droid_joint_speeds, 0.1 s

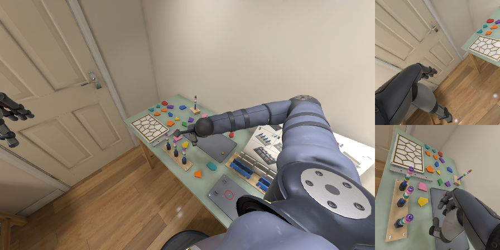R joints 81 67 -102 127 37 -73 89, 472 -281 154, -1 -1 -100, 96 -28 -1, 11, tips 18 28 106, 18 66 108, 6 43 74, -10 41 65, -21 39 59. L joints 76 37 -35 106 55 -115 42, 549 217 439, 0 0 -100, -100 0 0, 96, tips 15 12 123, 21 -106 124, 4 -106 125, -13 -107 122, -28 -104 102. Torso joints 754. Base. Head -31 44. Camera 121 -42 670, 62 -37 -69, -51 -86 0

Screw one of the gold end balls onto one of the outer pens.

[0.01, 0.40, -0.13, -0.21, 0.11, 0.91, -1.00, 0.88, 0.000, 0.000, 0.000, 0.000, 0.000, 0.000, 0.000, 0.000, 0.000, 0.000, 0.000, 0.000, 0.000, 0.000, 0.000, -0.02, 0.01, 0.00, 0.01, 0.00, 0.01, 0.00, 0.00, 0.000, 0.000, 0.000, 0.000, 0.000, 0.000, 0.000, 0.000, 0.000, 0.000, 0.000, 0.000, 0.000, 0.000, 0.000, 0.006, 0.000, 0.000, 0.00, 0.00, 0.00]
